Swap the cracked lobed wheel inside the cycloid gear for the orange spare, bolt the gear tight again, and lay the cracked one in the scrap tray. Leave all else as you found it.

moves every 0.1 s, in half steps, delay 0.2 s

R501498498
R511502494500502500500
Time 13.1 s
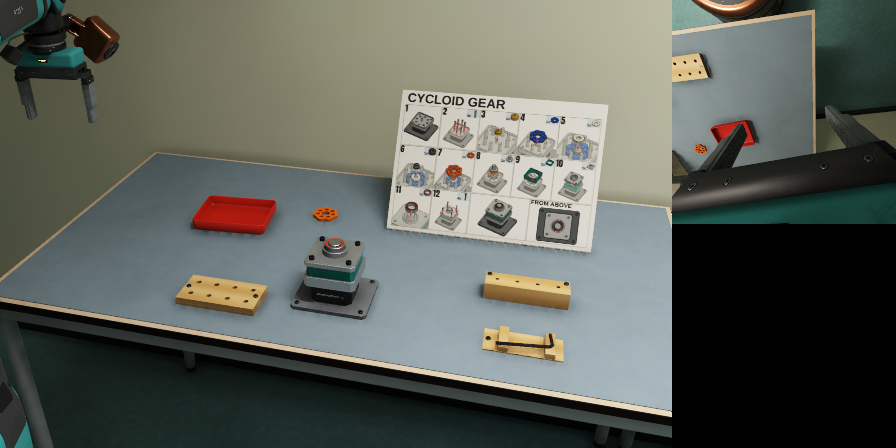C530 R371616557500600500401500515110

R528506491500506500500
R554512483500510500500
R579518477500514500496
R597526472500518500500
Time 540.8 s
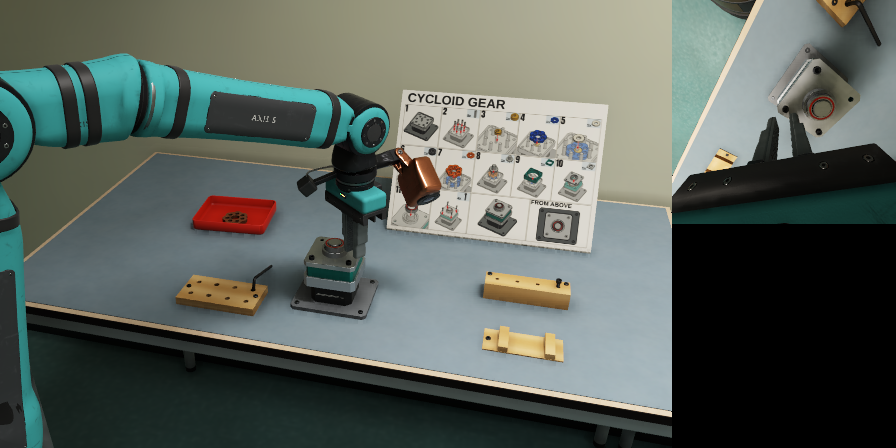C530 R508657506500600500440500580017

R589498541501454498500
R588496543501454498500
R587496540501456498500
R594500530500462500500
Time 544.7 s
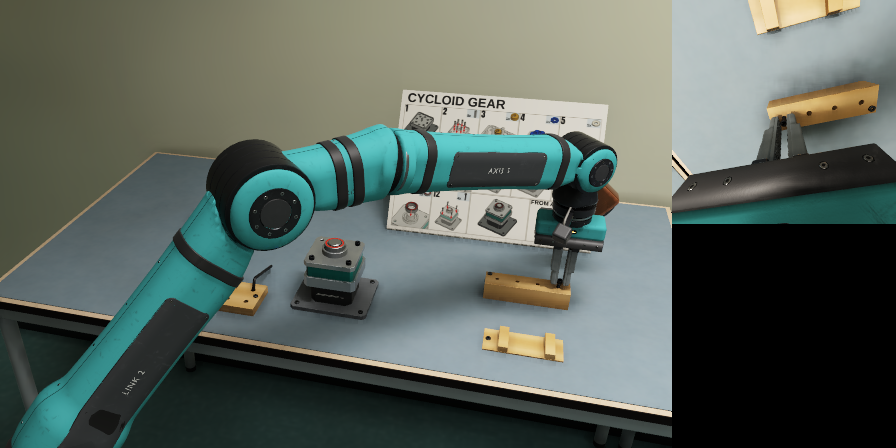C530 R599676510500600500403500525009

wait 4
R497492497
R497488497
R498482499
R498476499
R497466501
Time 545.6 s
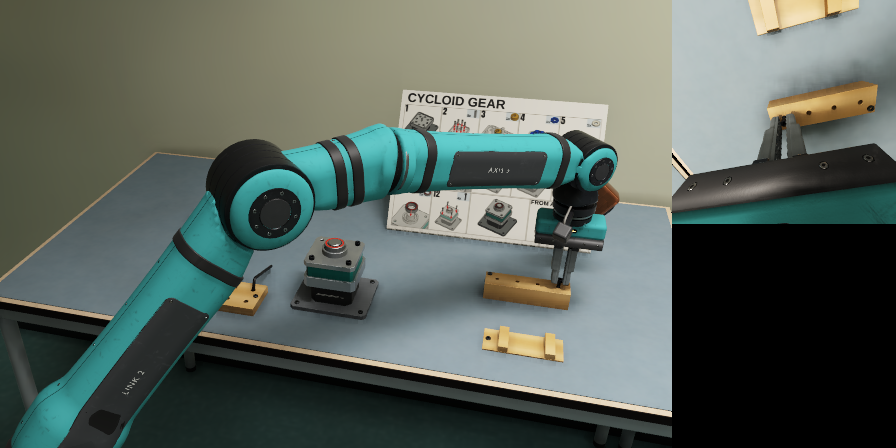C530 R599675510500600500403500525009

R496454500
R489442499
R481432498
R469424496
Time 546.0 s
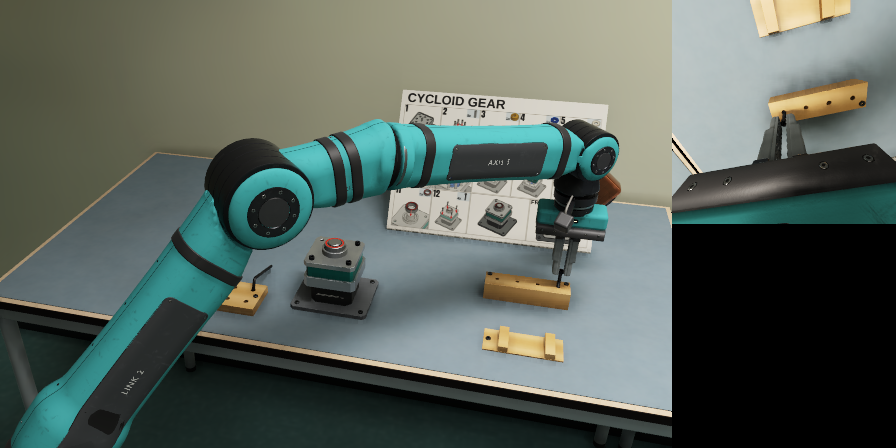C530 R598670510500600500403500525009

R455420497
R436428501
R414446509
R393464517
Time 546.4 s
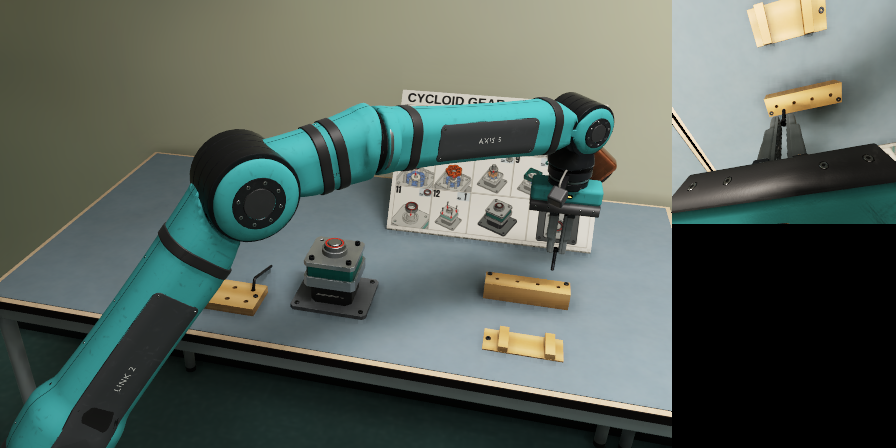C530 R593658510500600500403500525009

R379478523
R373484523
R370488524500500500500
R370488524
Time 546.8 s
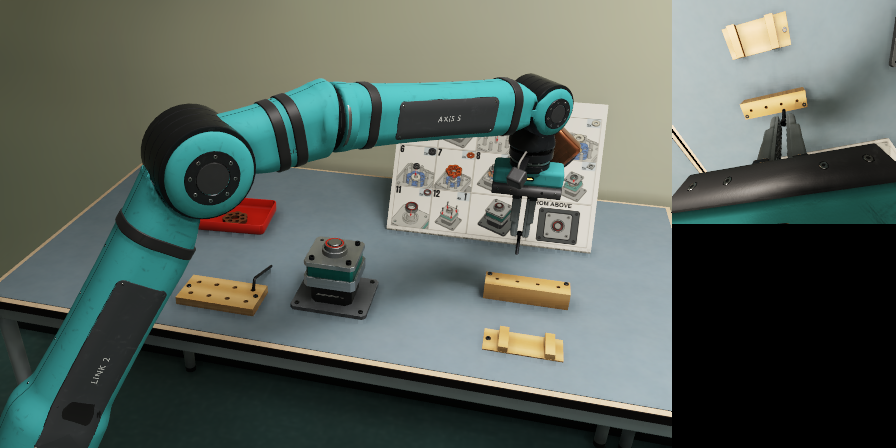C530 R576652513500600500403500525009

R370486524
R373486523
R373488523
R375488524
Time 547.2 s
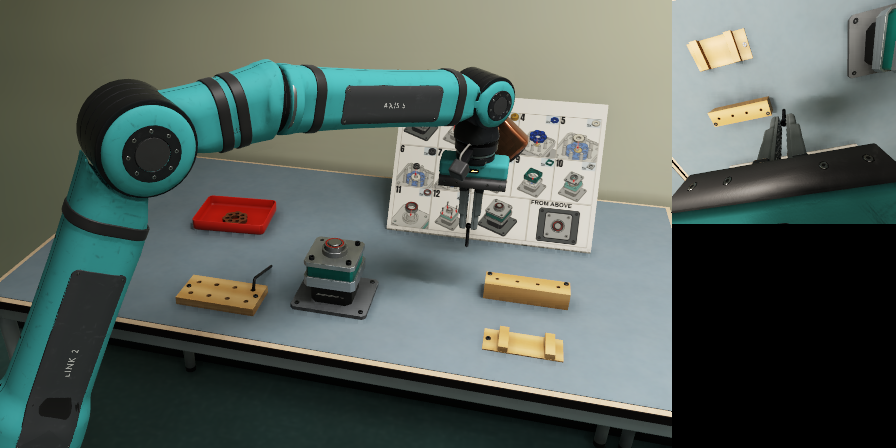C530 R554651517500600500403500525009

R375486524
R377486523
R385488520
R395492513
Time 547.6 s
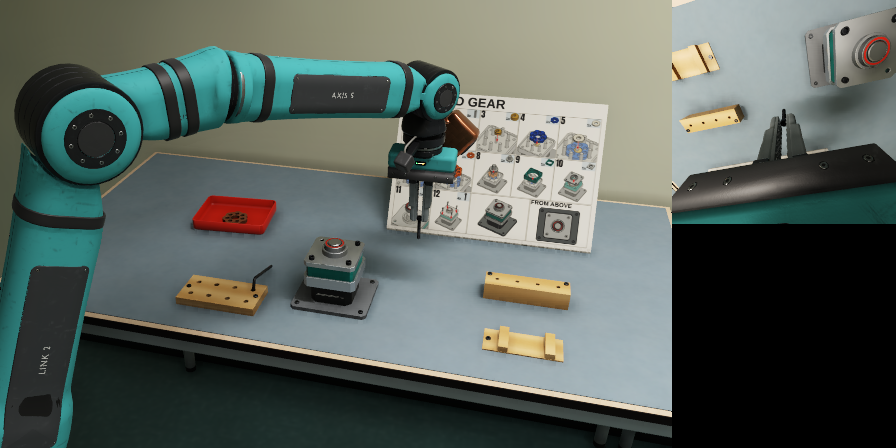C530 R533649521500600500403500525009

R405494509
R412498505
R412500505
R411504507
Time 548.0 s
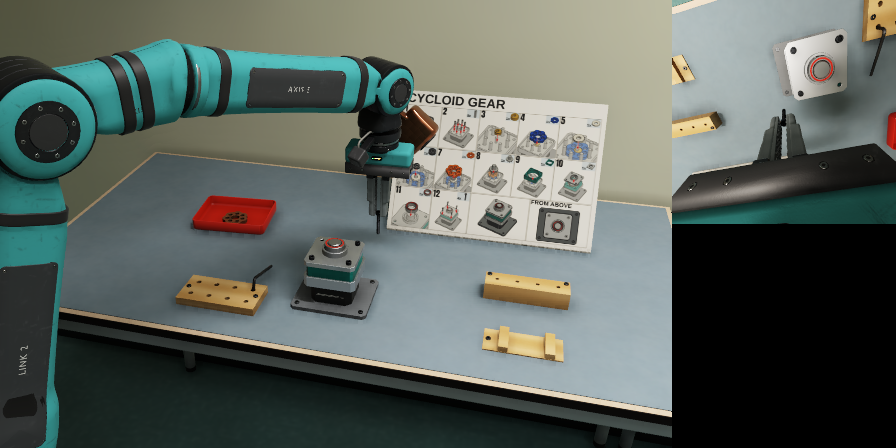C530 R516648524500600500403500525009

R413504508
R419504509
R429504507
R449504505
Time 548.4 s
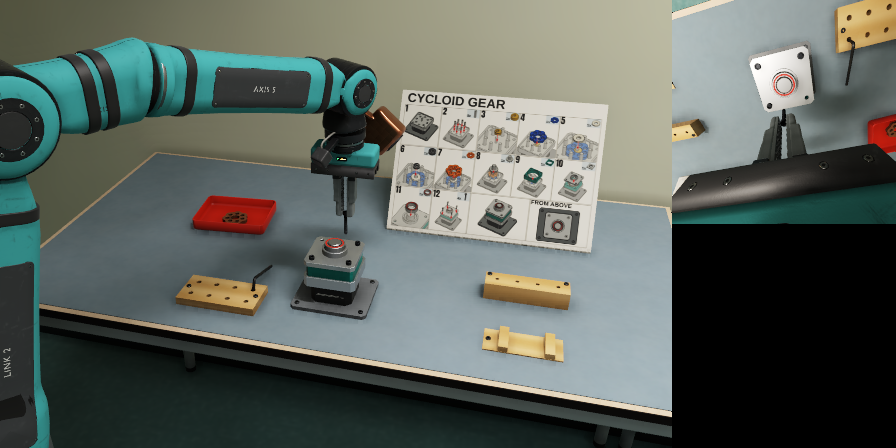C530 R501649525500600500403500525009

R469506501
R485508500
R490510498
R492508498
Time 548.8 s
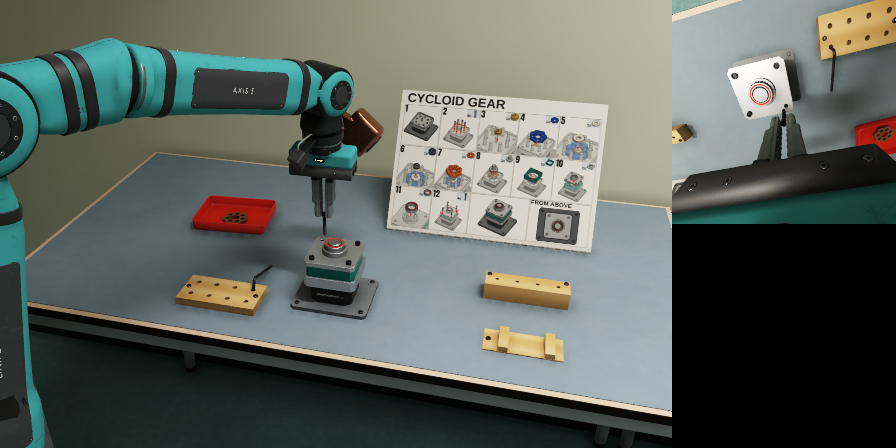C530 R493651526500600500403500525009

R492504498
hold
R496500498
R498498499
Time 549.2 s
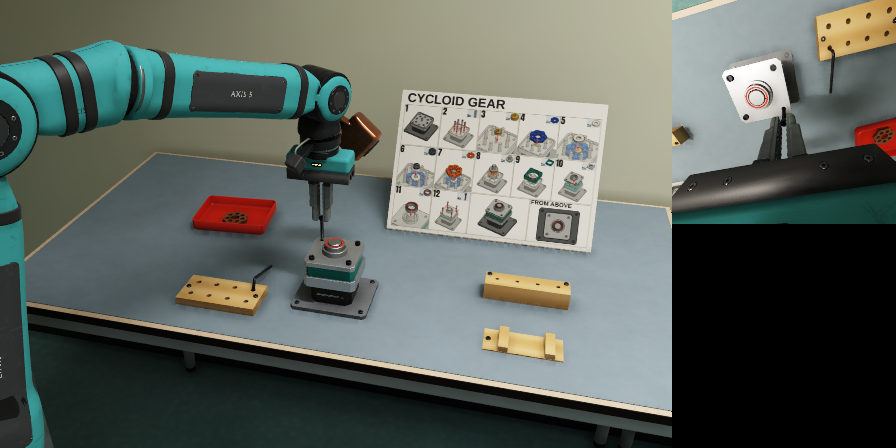C530 R492652526500600500403500525009

hold
hold
R499498497
hold
R500498496
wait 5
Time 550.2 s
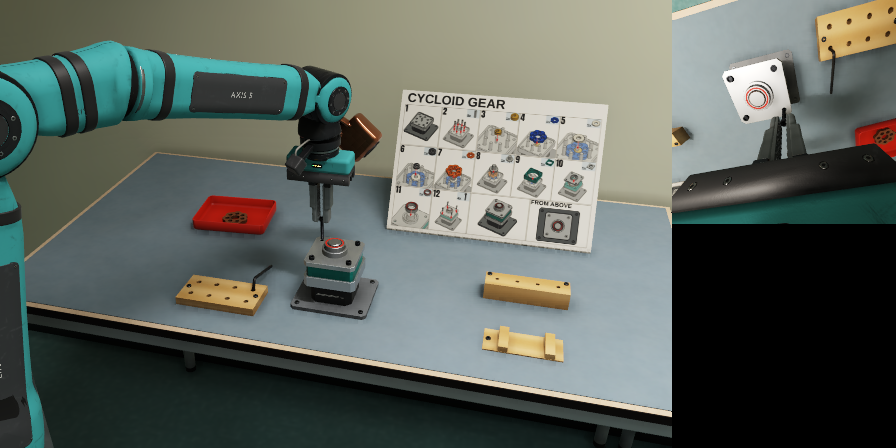C530 R492653526500600500403500525009

R496496498
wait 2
R499498497
R499500497
R499502497
R496502498
R496504498
hold
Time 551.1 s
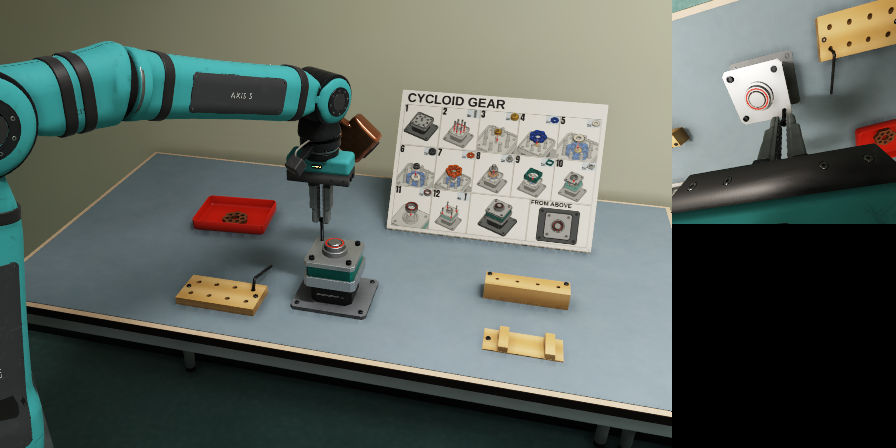C530 R492653526500600500403500525009

R499502497
R499502497
hold
hold
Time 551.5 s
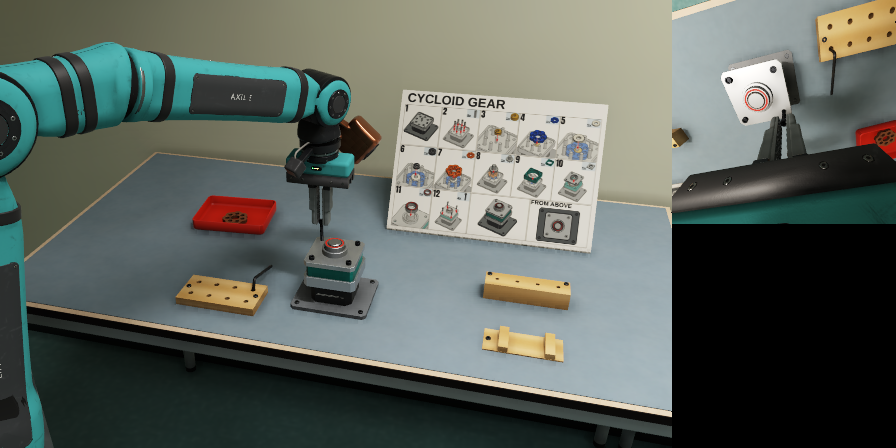C530 R492654526500600500403500525009

hold
R498500499
R498504499
R498510499
R498514499
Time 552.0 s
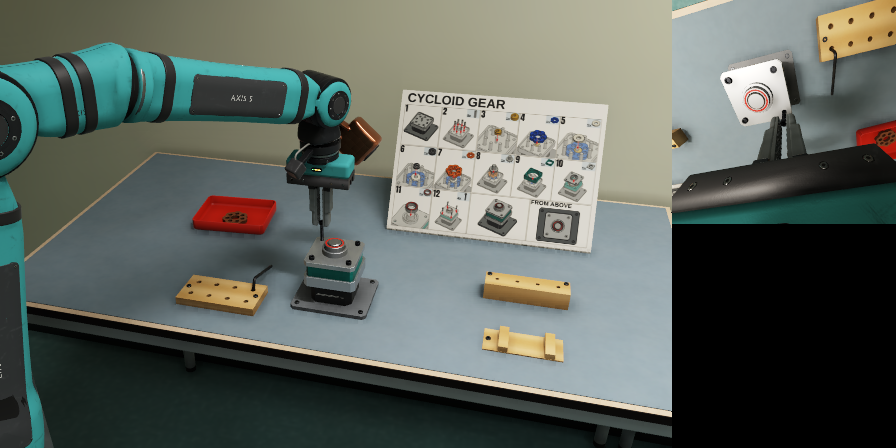C530 R492655525500600500403500525009

R497516501
R496516500
R498518499
R498518499
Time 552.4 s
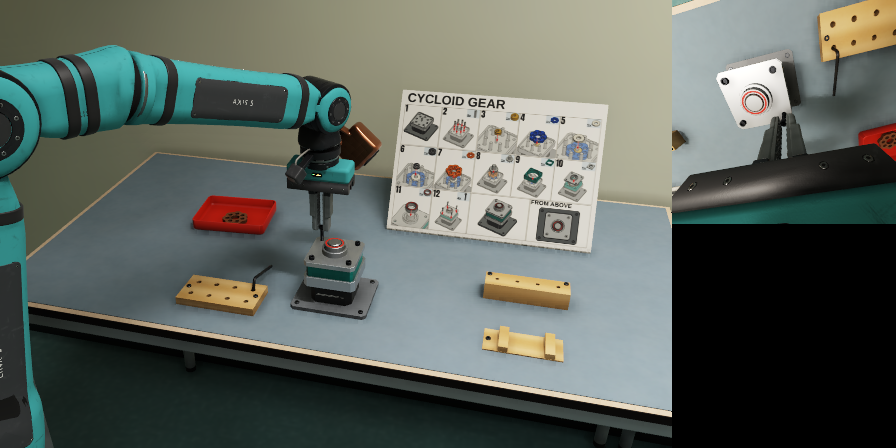C530 R492657526500600500403500525009

R498514499
R498510499
R499506497
R499506497
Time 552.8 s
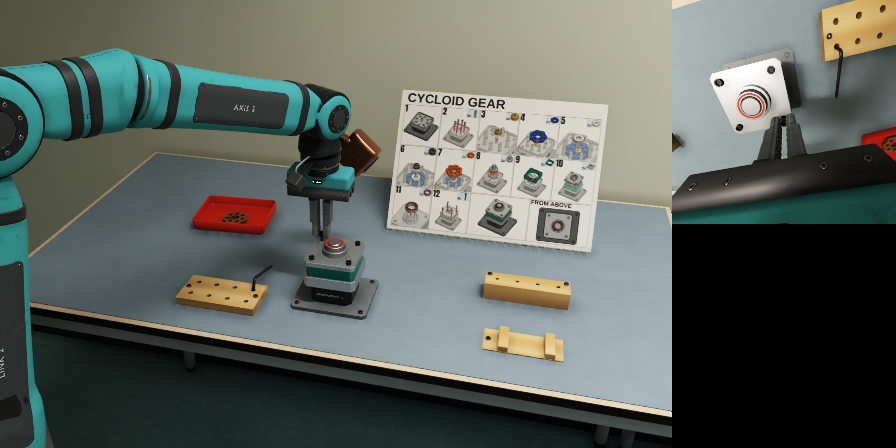C530 R492661526500600500403500525009

R496504498
R496504498
hold
hold
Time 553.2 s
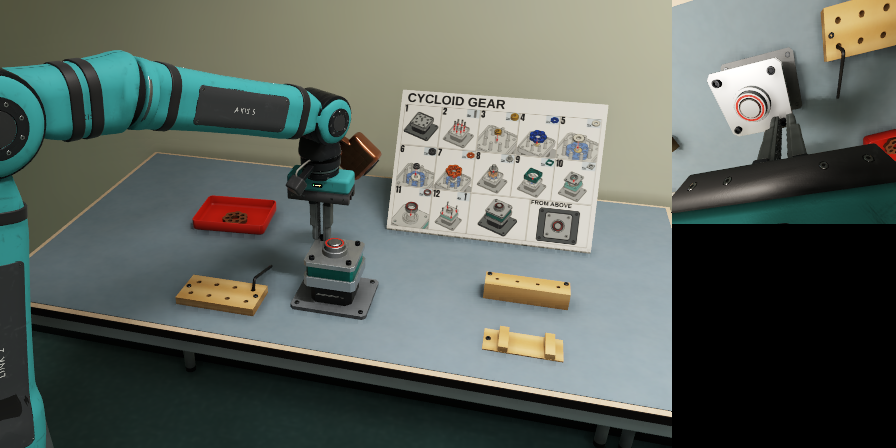C530 R492662526500600500403500525009

R496500498500542500500
R496500498500584500500
R498500499500618500500
R498500499500628500500
R498500499500630500500
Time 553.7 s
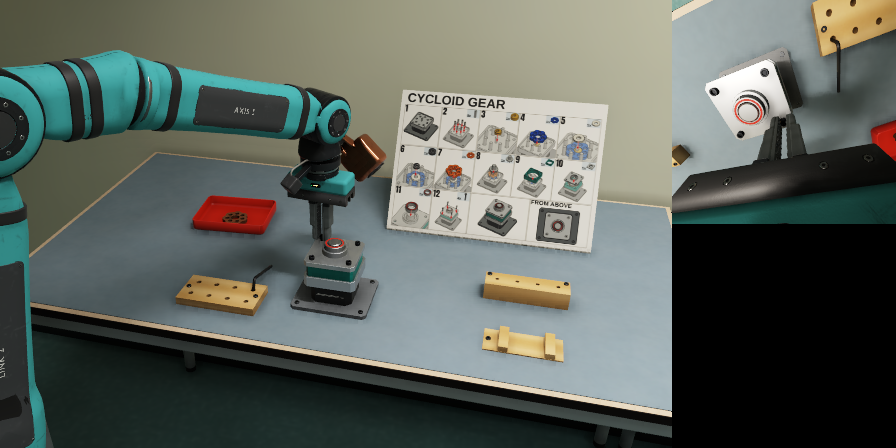C530 R492662526500600500410500543009

R498500499500630500500
R498500499500630500500
R498502499500630500500
R498502499500630500500
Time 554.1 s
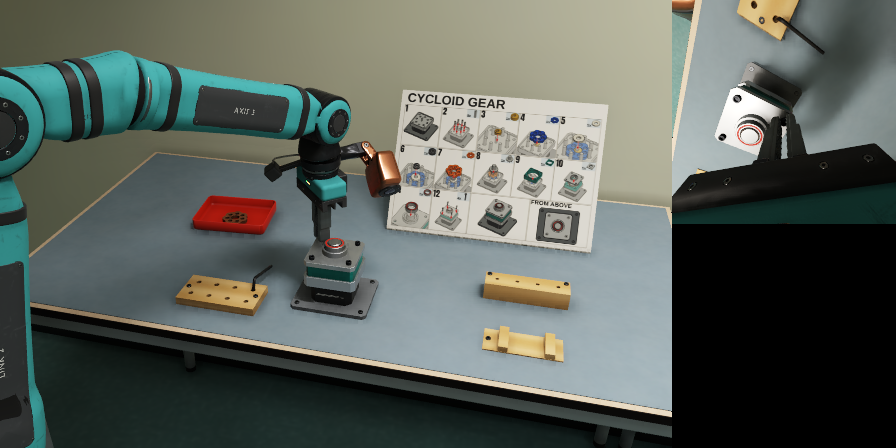C530 R492662526500600500463500593009

R499502497500630500500
R499502497499632502500
R499502497499632502500
R499500497497630501500
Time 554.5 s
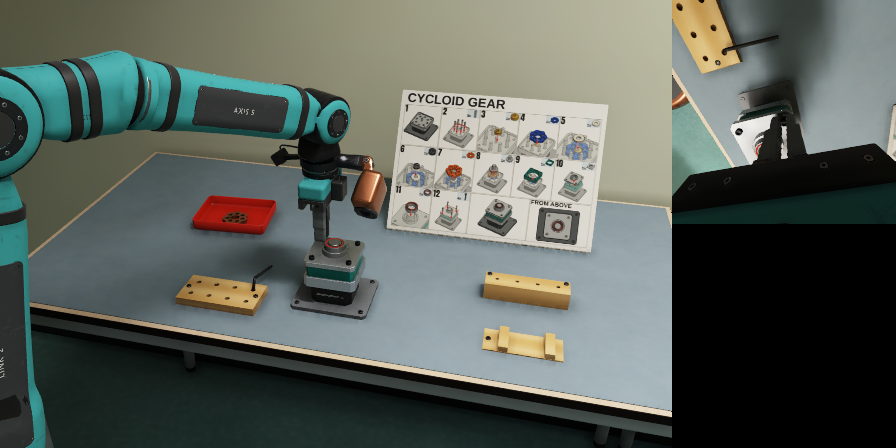C530 R492662526500600501538499593009

R497500497497630501500
R497500497499630502500
R497500497500630500500
R497500497500630500500
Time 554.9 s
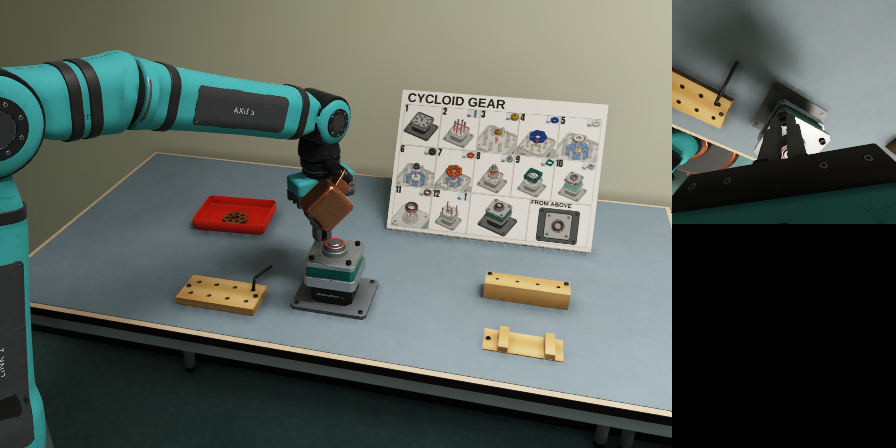C530 R492662526500600500591500541009

R497500497499624502500
R497500497499590502500
hold
hold
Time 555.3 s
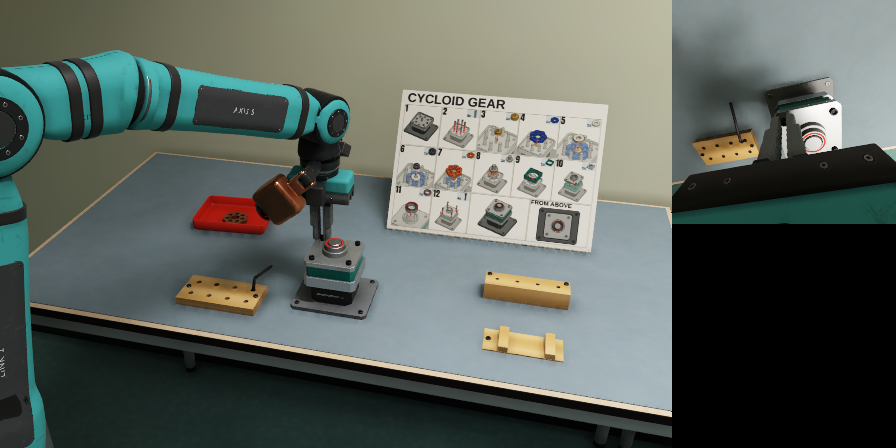C530 R493662526501600500594499467009

hold
hold
hold
hold
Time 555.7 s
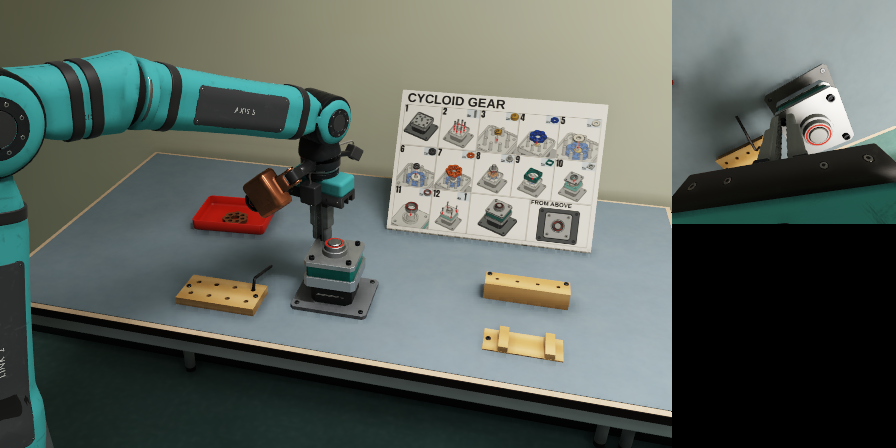C530 R493662526500600500586500448009

R497498497500500500514
R497498497500500500505
R496496498500494500500
R498496499500460500500
R498496499500422500500
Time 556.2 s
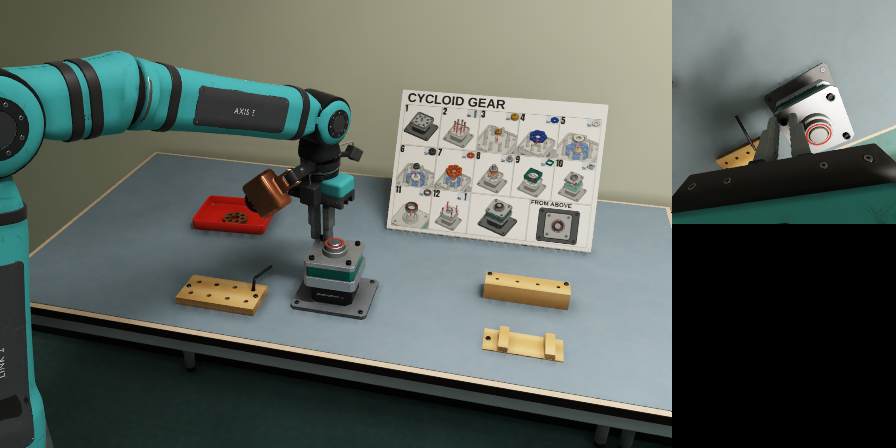C530 R492662526500600500586500448013

R498498499500392500500
R498498499500380500500
R498498499500378500500
R498496499500376500500
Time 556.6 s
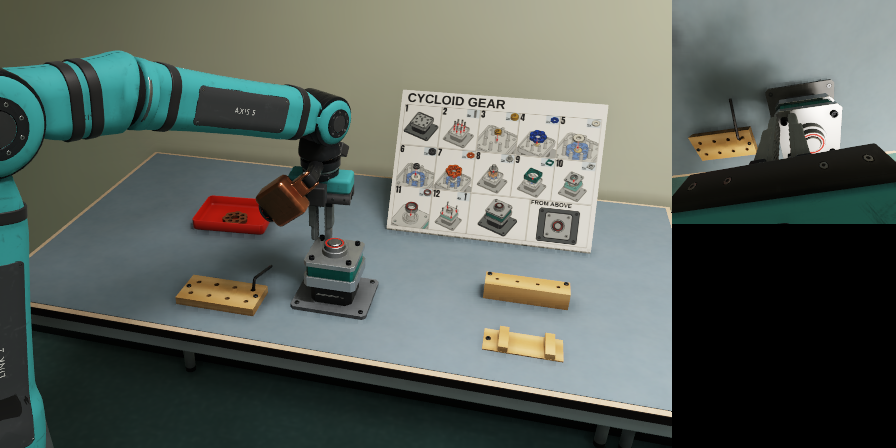C530 R492662526500600500600500491014

R496496498501376498500
R496496498501376498500
R496496498501378498500
R498496499500378500500
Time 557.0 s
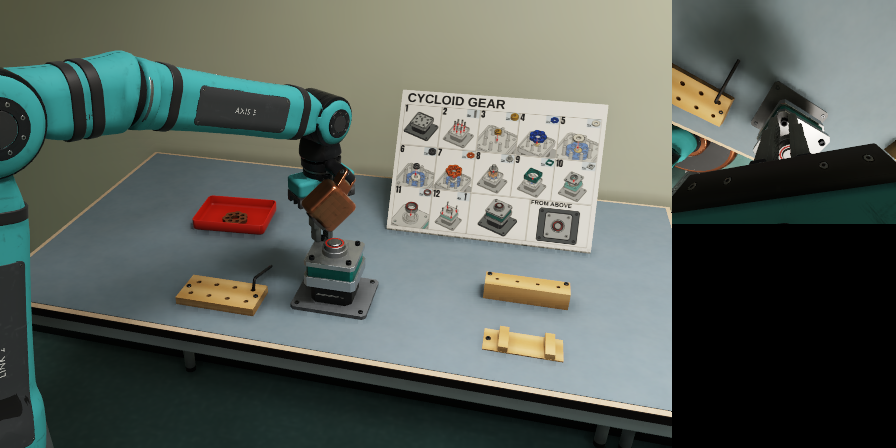C530 R492662526500600500580500559014

R499498497500378500500
R499498497500376500500
R499498497501376498500
R498496499501384498500
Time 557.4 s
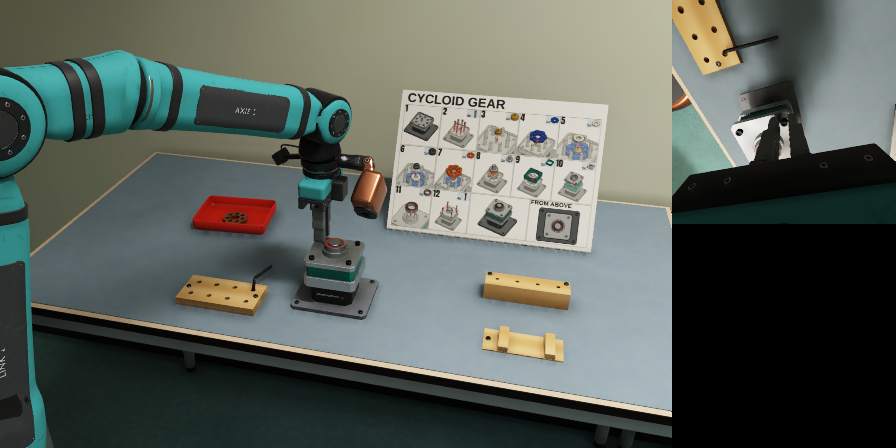C530 R492662526499600500521500598014

R498496499501418498500
R498496499500456500500
hold
hold
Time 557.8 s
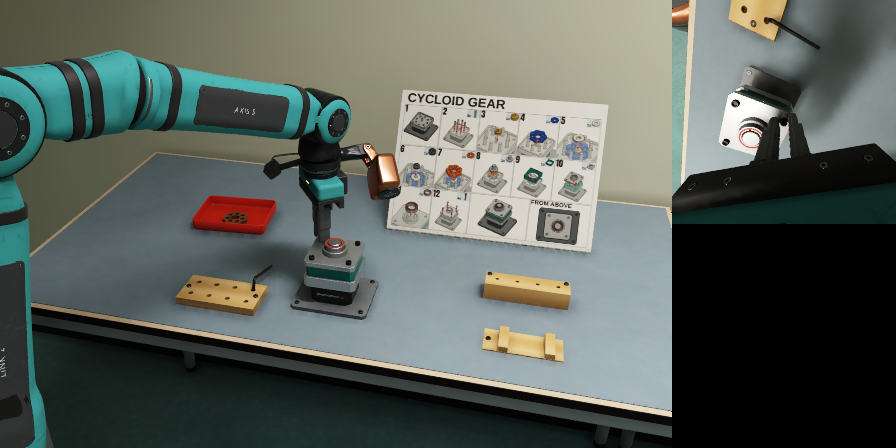C530 R492662526500600500461501592014

hold
hold
R498498499502460501500
R498498499502418501500
R499498497500388500500
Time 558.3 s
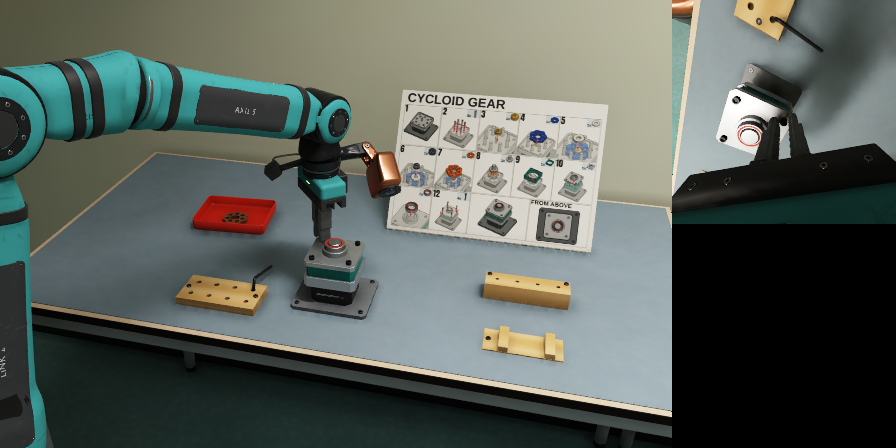C530 R492662526500600499458500591014

R499498497501378498500
R498498499501376498500
R498498499502376501500
R498498499500376500500
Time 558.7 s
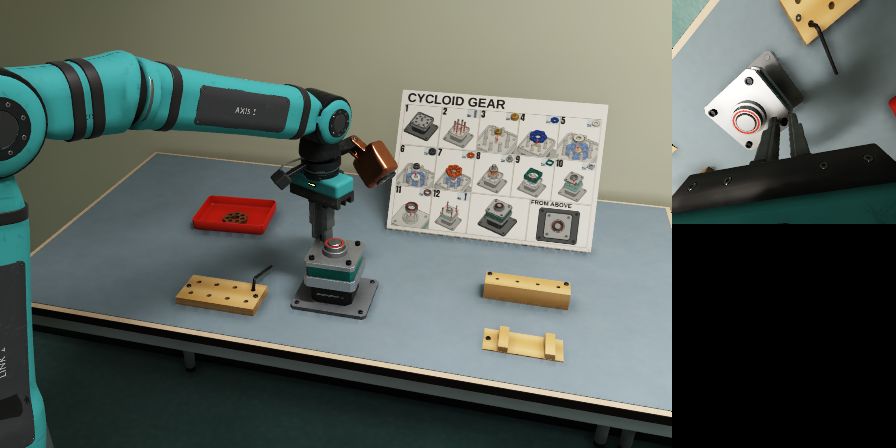C530 R492662526500600500417500556014

R498496499500376500500
R496496498500376500500
R496496498500376500500
R498498499499376502500
